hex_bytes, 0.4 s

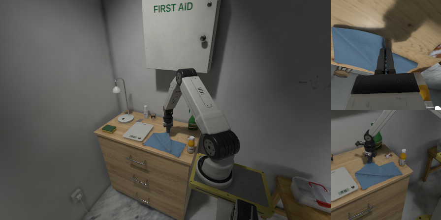R 20 604 813, 1 100 2, 98 -1 18, 2. Camera 1475, 0 46 89, 100 0 0

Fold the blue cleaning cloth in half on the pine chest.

73E5CC64377C88F3F6FFC
